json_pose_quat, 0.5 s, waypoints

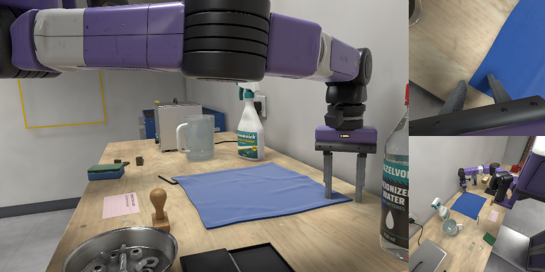R 909 -81 895, 0 0 -100, -76 65 0, 46. Camera 500 -585 1140, 22 96 -18, 97 -23 -5
{"arm": {"position": [0.909, -0.081, 0.895], "rotation": [0.000, 0.419, -0.908, -0.001], "gripper": 0.046}}

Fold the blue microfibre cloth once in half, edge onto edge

{"arm": {"position": [0.904, -0.076, 0.894], "rotation": [0.001, 0.419, -0.908, 0.001], "gripper": 0.031}}
